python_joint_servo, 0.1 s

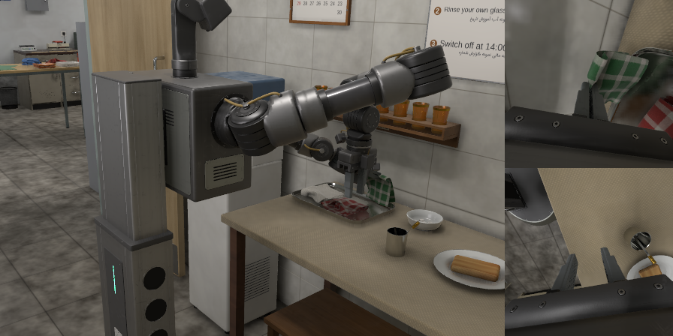R joints 119 43 -118 131 -71 11 86, 414 -284 212, 0 0 -100, 100 -1 0, 40. L joints 71 -14 -97 34 -10 -45 13, 805 -76 124, 91 -3 -42, -42 2 -91, 2. Torso joints 699. Base. Camera -636 -1086 689, 61 73 -31, 77 -64 2
right.servo_j([2.075, 0.748, -2.056, 2.289, -1.236, 0.194, 1.497])
right.gripper.move(0.040)
left.servo_j([1.240, -0.245, -1.685, 0.600, -0.176, -0.789, 0.225])
left.gripper.move(0.002)
torso.move(0.699)
base.move(0.000, 0.000, 0.000)

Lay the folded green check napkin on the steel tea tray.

left.servo_j([1.232, -0.279, -1.694, 0.507, -0.156, -0.733, 0.210])
left.gripper.move(0.000)
